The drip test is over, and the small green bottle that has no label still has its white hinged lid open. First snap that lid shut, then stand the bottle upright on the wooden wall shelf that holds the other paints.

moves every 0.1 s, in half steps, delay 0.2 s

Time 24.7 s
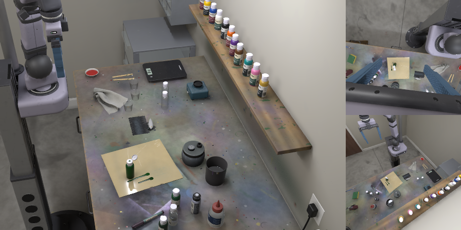C540 R408709566500600499473501596128e371676621

hold
R506508498500500496500
R514518496500502490500
R526534496500504484500
R540550495500506476500
R552562493500510470500
R558568493498514466500
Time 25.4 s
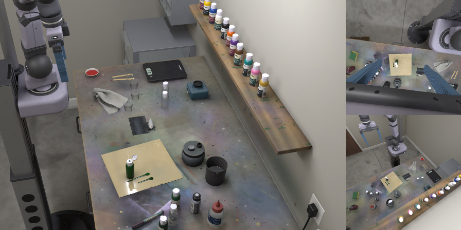C540 R414716565512599500476503597128e368676625

R562572493498516464500
R562574493498516464500
R564576491496518466500
R564578491496522468500
R564584493496524470500
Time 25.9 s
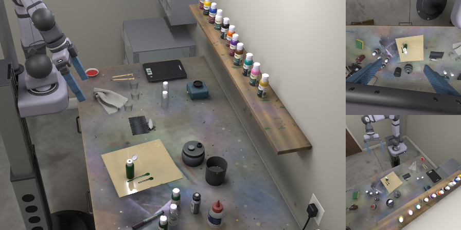C540 R431736563542591495492509599128e363676633

R562588493496524472460
R558592495496526478460
R554592497496528482460
R552594501494528486476
R550596503494528492500
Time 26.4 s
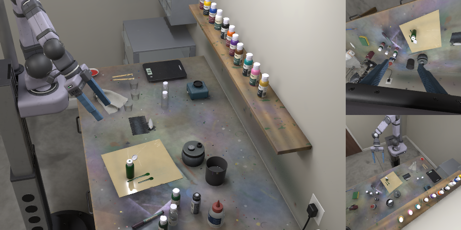C540 R447760562558579480518511598081e362676633

R540582505494524498500
R528556502496518500500
R522538502498514500500
R520532504498512500500
R518534504498512502500
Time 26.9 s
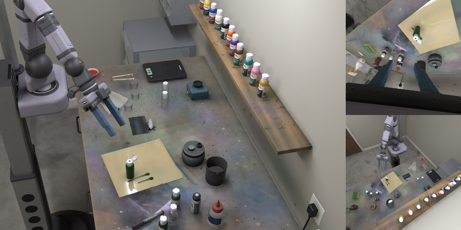C540 R456779562555576465538514591066e371676623

R522542502496514504500
R532558502494522508500
R540574505494530510500
R540580509492534512500
R536574510490534512500
